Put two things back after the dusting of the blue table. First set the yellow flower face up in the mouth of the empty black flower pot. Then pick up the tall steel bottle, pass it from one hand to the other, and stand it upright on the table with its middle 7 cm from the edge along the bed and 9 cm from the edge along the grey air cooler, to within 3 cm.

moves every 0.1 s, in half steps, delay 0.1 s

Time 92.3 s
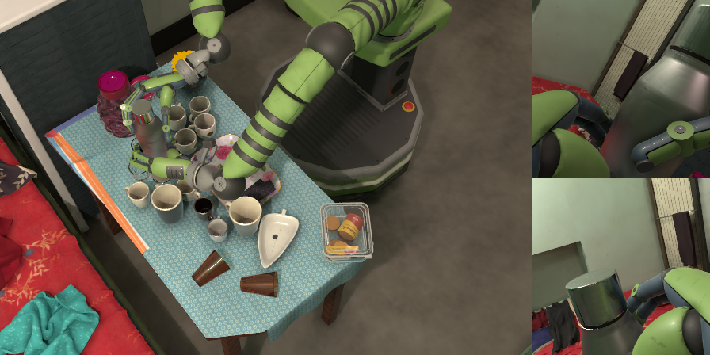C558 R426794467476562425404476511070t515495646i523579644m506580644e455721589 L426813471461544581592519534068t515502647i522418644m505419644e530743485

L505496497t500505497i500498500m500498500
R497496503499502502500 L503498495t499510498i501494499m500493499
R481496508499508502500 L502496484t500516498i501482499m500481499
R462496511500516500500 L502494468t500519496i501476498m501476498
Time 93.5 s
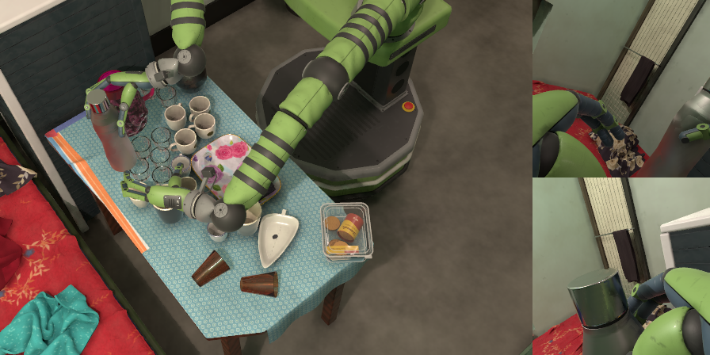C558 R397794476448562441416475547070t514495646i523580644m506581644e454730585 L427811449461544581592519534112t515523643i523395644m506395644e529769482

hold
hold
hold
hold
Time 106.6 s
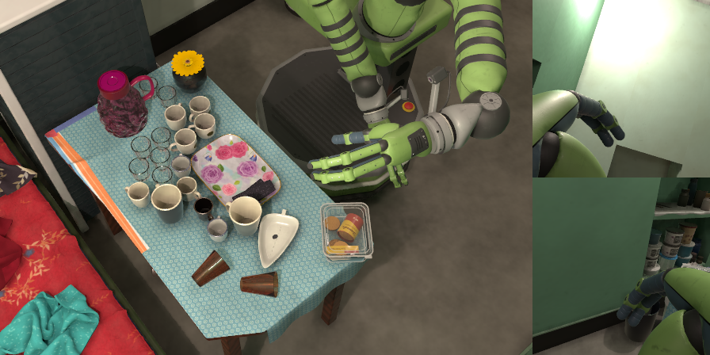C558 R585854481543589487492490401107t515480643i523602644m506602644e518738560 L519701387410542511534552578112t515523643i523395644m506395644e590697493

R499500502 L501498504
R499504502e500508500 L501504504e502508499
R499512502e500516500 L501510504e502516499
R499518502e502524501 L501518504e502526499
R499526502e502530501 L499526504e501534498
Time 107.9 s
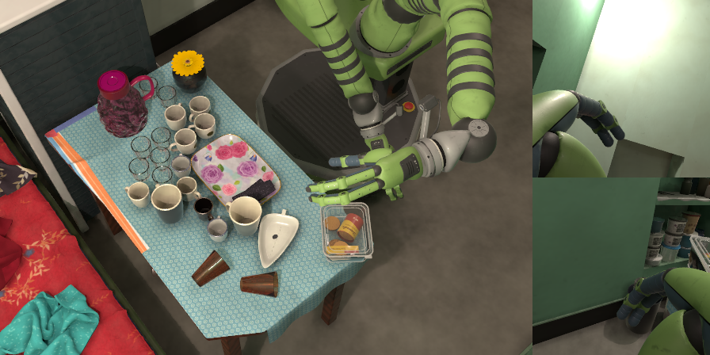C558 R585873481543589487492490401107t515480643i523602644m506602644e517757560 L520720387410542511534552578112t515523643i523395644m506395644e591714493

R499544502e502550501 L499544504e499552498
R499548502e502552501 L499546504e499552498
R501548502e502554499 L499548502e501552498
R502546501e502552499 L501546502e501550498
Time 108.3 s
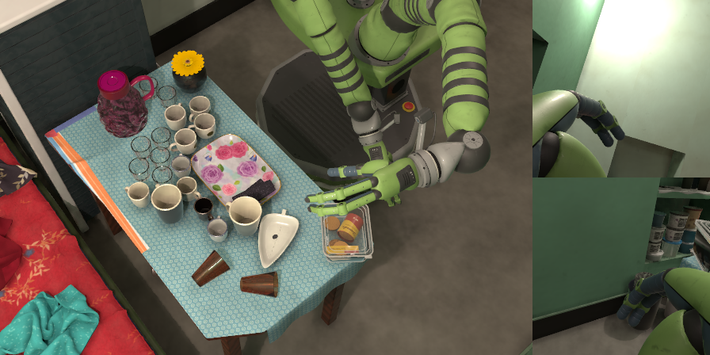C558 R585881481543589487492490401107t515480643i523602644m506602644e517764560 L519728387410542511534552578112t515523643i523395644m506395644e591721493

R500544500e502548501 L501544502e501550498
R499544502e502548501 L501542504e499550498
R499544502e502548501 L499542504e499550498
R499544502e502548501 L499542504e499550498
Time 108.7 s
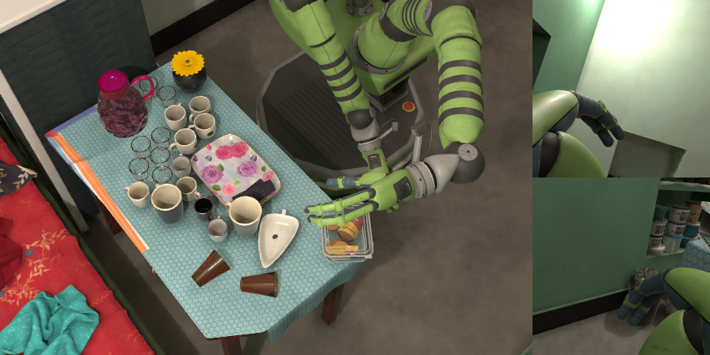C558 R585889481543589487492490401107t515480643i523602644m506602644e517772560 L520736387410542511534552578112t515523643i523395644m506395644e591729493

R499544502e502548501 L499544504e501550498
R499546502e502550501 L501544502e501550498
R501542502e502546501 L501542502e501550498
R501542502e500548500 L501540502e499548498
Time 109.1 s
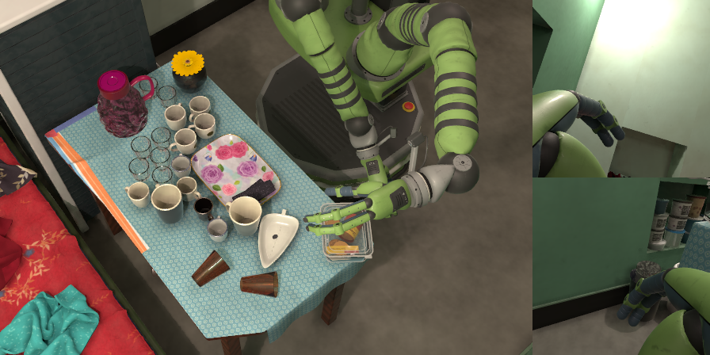C558 R585898481543589487492490401107t515480643i523602644m506602644e517780560 L519744387410542511534552578112t515523643i523395644m506395644e591738493

R501540502e502544501 L499540504e499548498
R499542502e502546501 L499540504e498548499
R500544500e502548501 L501542504e501550498
R500546500e500550500 L501544504e501550498
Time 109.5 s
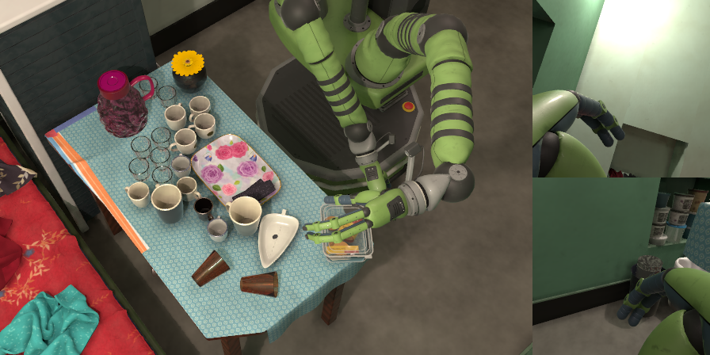C558 R585906481543589487492490401107t515480643i523602644m506602644e517788560 L519752387410542511534552578112t515523643i523395644m506395644e591746493

R499546502e500550500 L501546502e501550498
R499546502e500548500 L499546502e499550498
R499546502e502548501 L499544502e499550498
R499546502e502550501 L499544504e499550498
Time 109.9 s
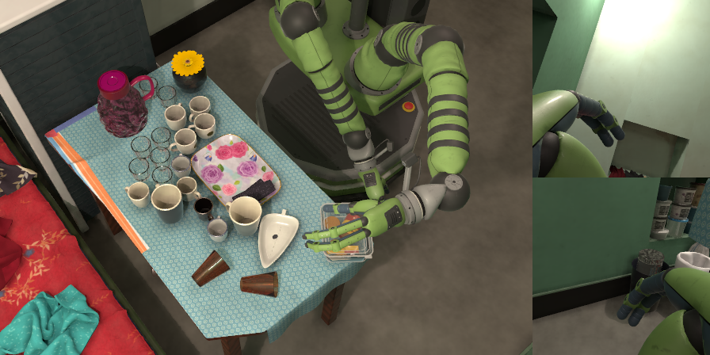C558 R585914481543589487492490401107t515480643i523602644m506602644e517797560 L519761387410542511534552578112t515523643i523395644m506395644e591754493

R501544502e502548501 L501542504e500550500
R501542502e502548501 L501542504e500550500
R500546500e502550501 L501544502e501550498
R500546500e502550501 L499544502e501550498
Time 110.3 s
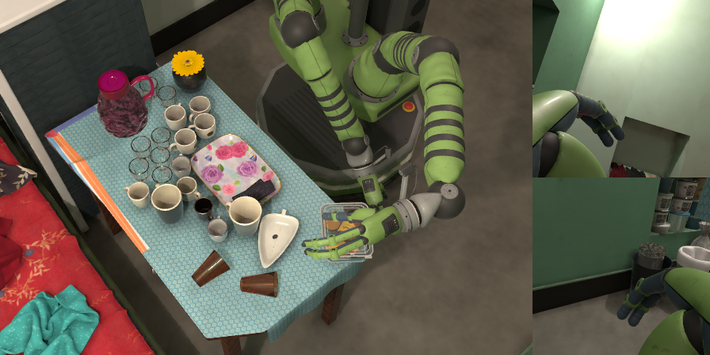C558 R585922481543589487492490401107t515480643i523602644m506602644e517805560 L519769387410542511534552578112t515523643i523395644m506395644e591762493

R500544500e502548501 L499544502e499550498
R499542502e500548500 L499544504e498550499
R499544502e500548500 L501544504e498550499
R499546502e502548501 L501544502e501550498
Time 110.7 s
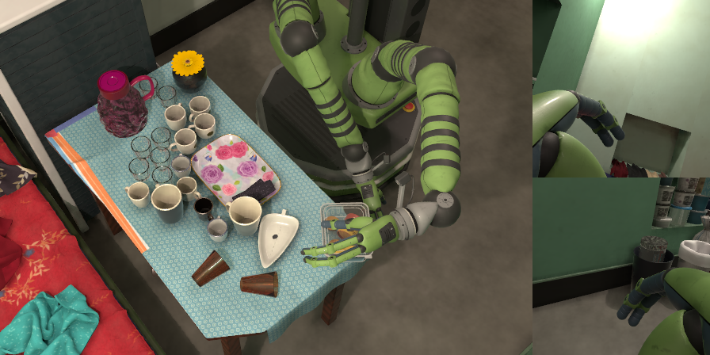C558 R585931481543589487492490401107t515480643i523602644m506602644e517814560 L519778387410542511534552578112t515523643i523395644m506395644e591771493

R500544500e502548501 L501542502e501548498
R500544500e502548501 L499544502e501548498
R499542502e500546500 L499542504e500548500
R499544502e500548500 L499542504e501550498
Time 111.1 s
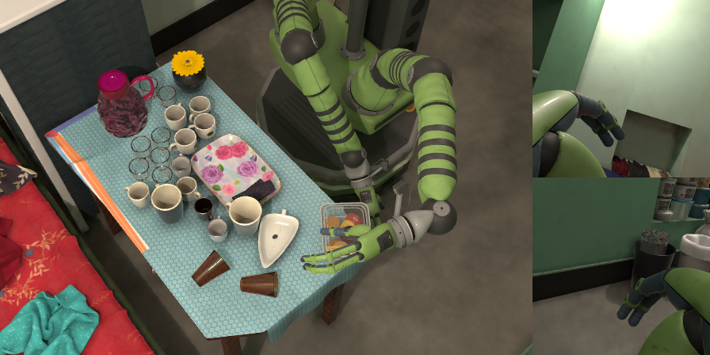C558 R585939481543589487492490401107t515480643i523602644m506602644e517822560 L519786387410542511534552578112t515523643i523395644m506395644e591779493

R501546502e502550501 L501544502e501550498
R502546501e502550501 L501544502e499550498
R502544501e502548501 L501542502e499550498
R500538500e501542502 L499538504e498550499
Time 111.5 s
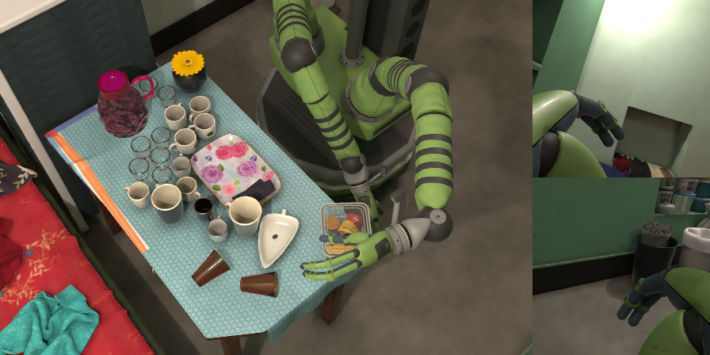C558 R585948481543589487492490401107t515480643i523602644m506602644e517830560 L520794387410542511534552578112t515523643i523395644m506395644e591788493

R499532502e501536504 L499532502e499550498
R499524502e501528502 L499524502e499540498
R499516502e501520502 L501514502e499526498
Re502512501 L501506502e500514500
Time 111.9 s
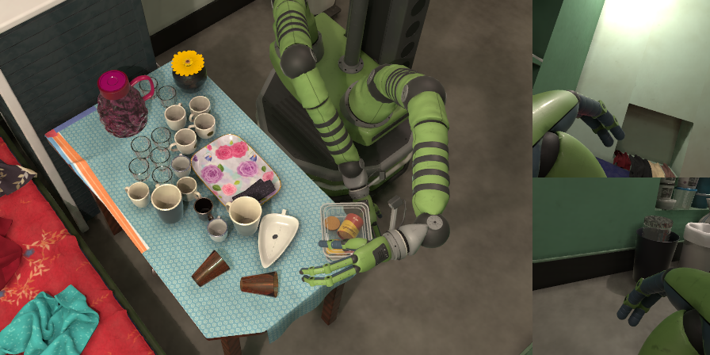C558 R585953481543589487492490401107t515480643i523602644m506602644e517837560 L519800387410542511534552578112t515523643i523395644m506395644e591796493

R499504502
hold
hold
R500500500
hold
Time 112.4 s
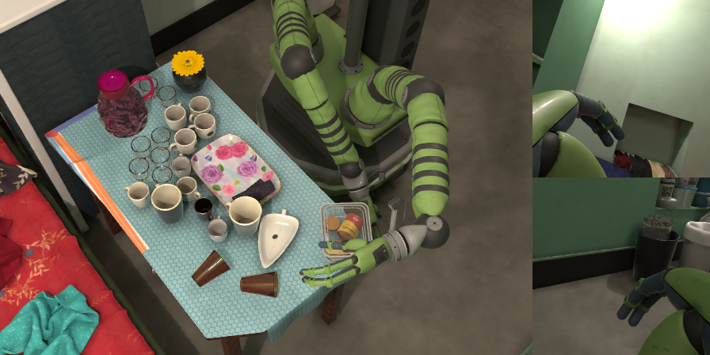C558 R585954481543589487492490401107t515480643i523602644m506602644e517838560 L520801387410542511534552578112t515523643i523395644m506395644e591797493

hold
R494506500499500504500
R470524494497498512500
R431556486491496525500
R383588480487492540500
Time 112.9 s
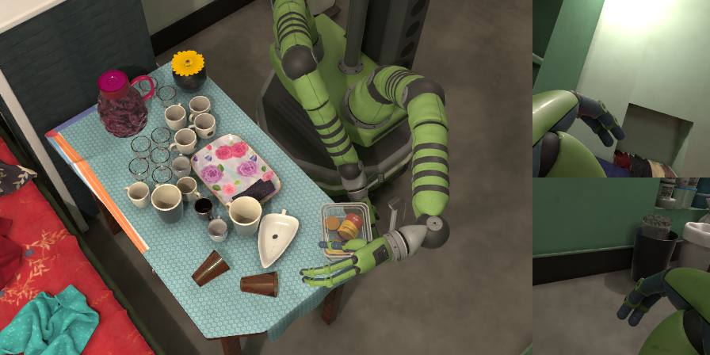C558 R580959480538592486494488401107t515480643i523602644m506602644e518840560 L520801387410542511534552578112t515523643i523395644m506395644e591797493

R345610476484488554500e504556486 L499498504
R318616477483484566500e508564486
R305610479481482572500
R310592483483480572500
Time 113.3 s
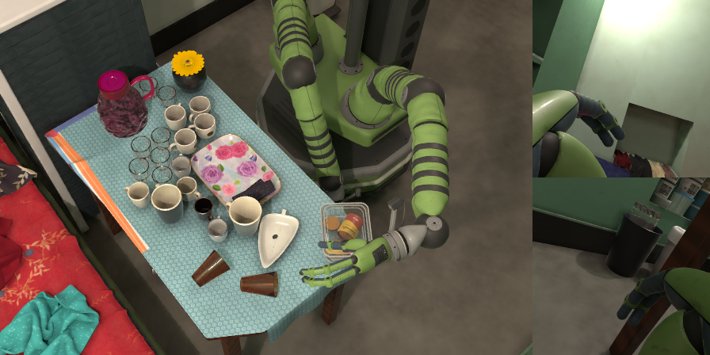C558 R553977477509598480507480402107t515480643i523602644m506602644e518847558 L519801387410542511534552578112t515523643i523395644m506395644e591797493

R332572487487480565500
R367546488490482553500
R411526493493486535500
R455510497495492519500
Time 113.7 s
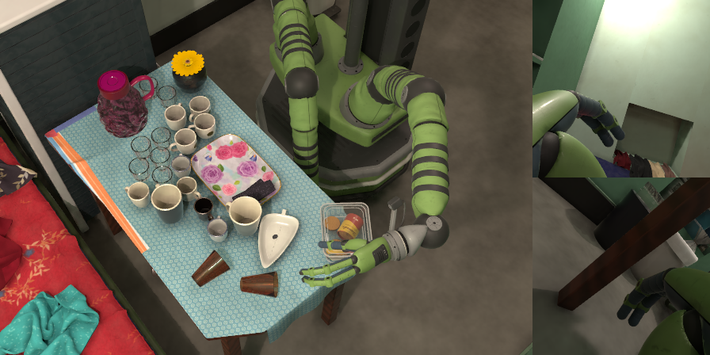C558 R521989474475592472528479406107t515480643i523602644m506602644e521859556 L519801387410542511534552578112t515523643i523395644m506395644e591797493

R484502500
hold
hold
hold
hold
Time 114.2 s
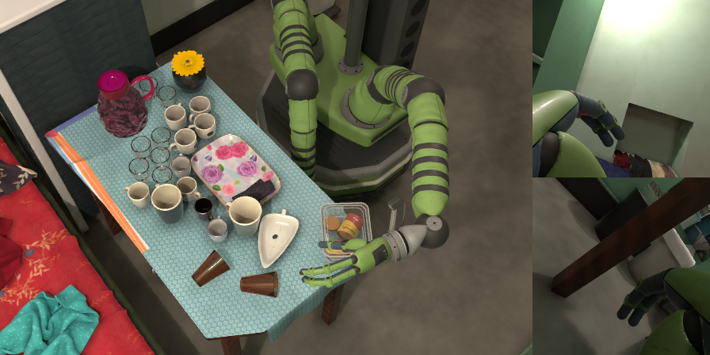C558 R519990474472591470530479407107t515480643i523602644m506602644e521859556 L519801387410542511534552578112t515523643i523395644m506395644e591797493

hold
R500500500
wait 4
R494500500
R470508503501502504500
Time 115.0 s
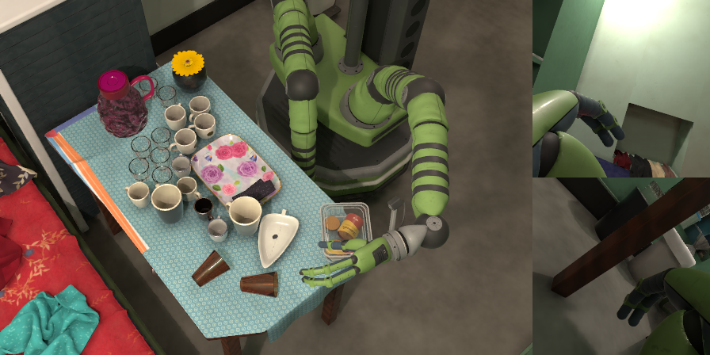C558 R519990474472591470530479407107t515480643i523602644m506602644e521860556 L519801387410542511534552578112t515523643i523395644m506395644e591797493

R430520506501504511500e497524497
R389530512499504518500e501534498
R353534515500504525500e497546497
R331532520499504529500e494552498
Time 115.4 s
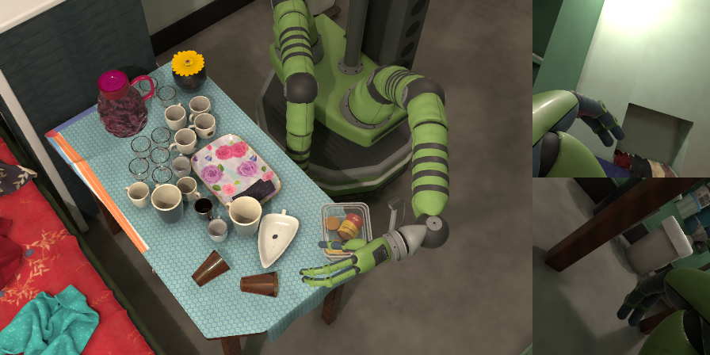C558 R501995476463588472529482406107t515480643i523602644m506602644e520865556 L519801387410542511534552578112t515523643i523395644m506395644e591798493

R321524521498504531500e492554500
R329514521498502531500e494554500
R346504519499502529500e499552502
R372496516500500525500e501546502
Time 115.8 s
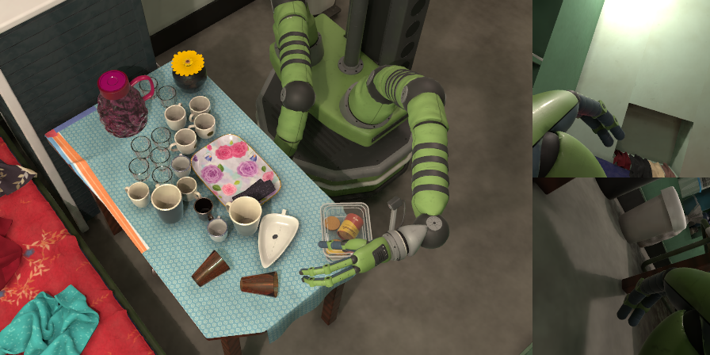C558 R473998479449581472530487406107t515480643i523602644m506602644e518871556 L519801387410542511534552578112t515523643i523395644m506395644e591797493

R406490510499500520500e501532502
R443492506e501522502
R474496504
hold
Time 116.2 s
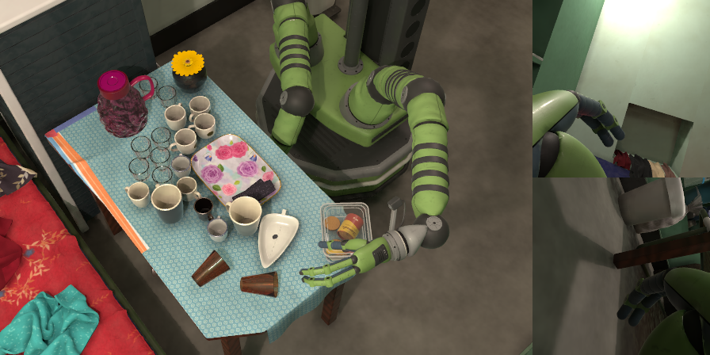C558 R457997481441576472532490406107t515480643i523602644m506602644e518877556 L519801387410542511534552578112t515523643i523395644m506395644e591797493

R499498502499500502500
hold
R500498500
hold
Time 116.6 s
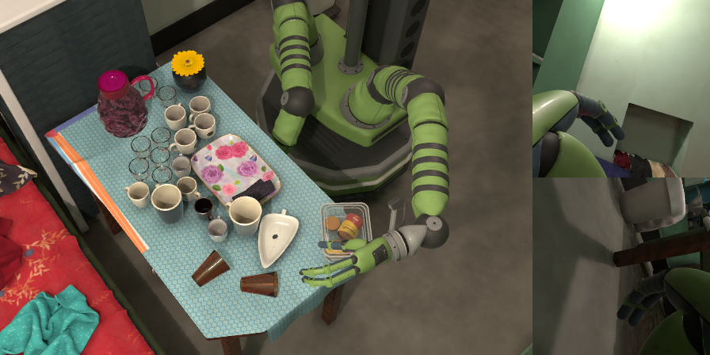C558 R457997481440575472532490406107t515480643i523602644m506602644e518878556 L519801387410542511534552578112t515523643i523395644m506395644e591797493

R498502499
R494512500502498499500
R487524501e463514500
R481536501502498499500e444520502
R472546503502498499500e431530504
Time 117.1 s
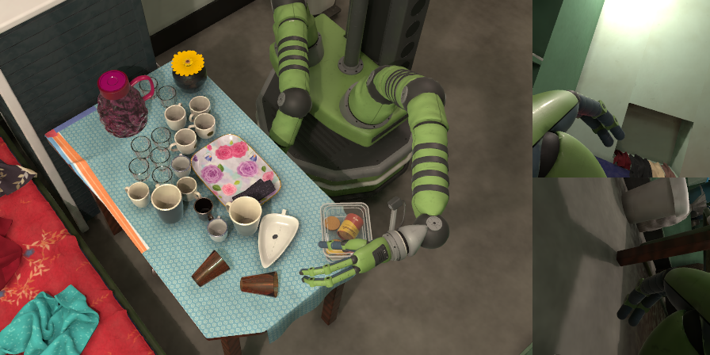C558 R455999481441576472533491406107t515480643i523602644m506602644e516879556 L519801387410542511534552578112t515523643i523395644m506395644e591797493

R466552503e421540508
R458554503501498498500e413544514
R452554502e410552520
R445548504499498498500e408548525
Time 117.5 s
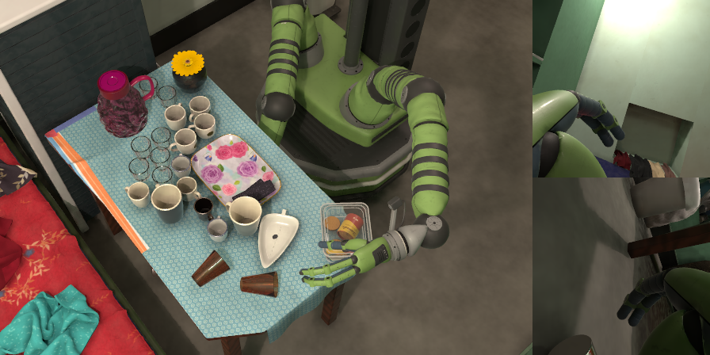C558 R449999482442576473533492406107t515480643i523602644m506602644e503885558 L519801387410542511534552578112t515523643i523395644m506395644e591797493

R441540505496498499500e414548529
R441532505496500501500e421544531
R447524507e437540527
R455516507497502503500e450530524
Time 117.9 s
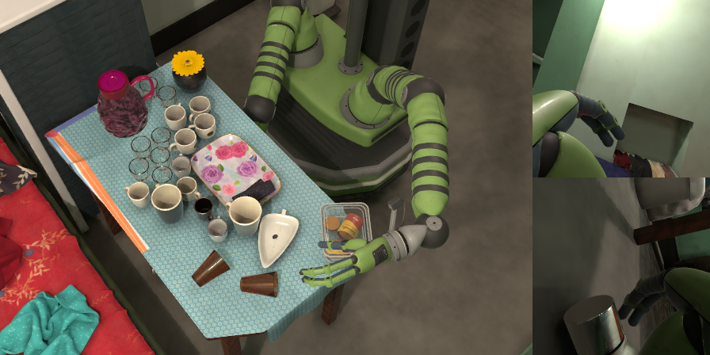C558 R439999482442576472534491406107t515480643i523602644m506602644e488894562 L519801387410542511534552578112t515523643i523395644m506395644e591797493

R465510505
R481506503498502501500
R501498498500500500500
hold
